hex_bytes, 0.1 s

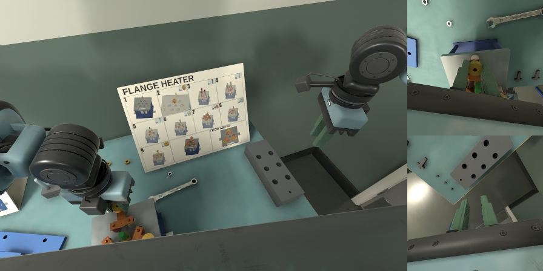R 278 361 294, 1 100 0, 17 0 99, 23. L -198 442 156, 0 100 0, 100 0 2, 23. Base. Head -7 50. Camera 613, 0 77 64, 100 0 0

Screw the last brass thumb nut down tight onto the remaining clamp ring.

800800800800800800CB1800800800801802AB7FFB800800800800800
